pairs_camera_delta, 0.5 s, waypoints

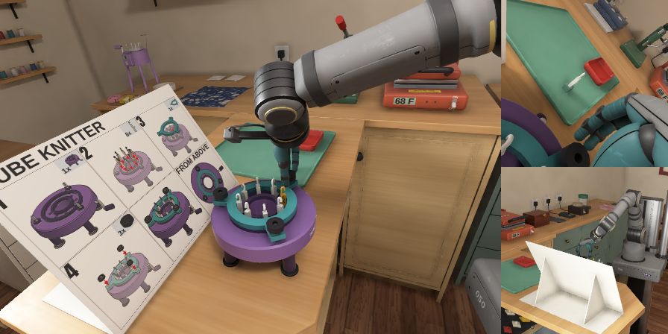R 72 12 547, 10 85 51, 27 -52 81, 37, tips 12 15 105, 18 63 106, 3 64 106. Base. Camera 425, -11 -85 -52

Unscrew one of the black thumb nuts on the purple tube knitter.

position x=+0 y=+2 z=-1 rotation rx=+2.1 ry=+12.5 rz=+7.2 grip=-1 thumb thumb_x=+0 thumb_y=+2 thumb_z=+0 index index_x=+0 index_y=-1 index_z=+0 middle middle_x=+0 middle_y=+0 middle_z=+0 | base forward=+0 left=+0 turn_left=+0.0
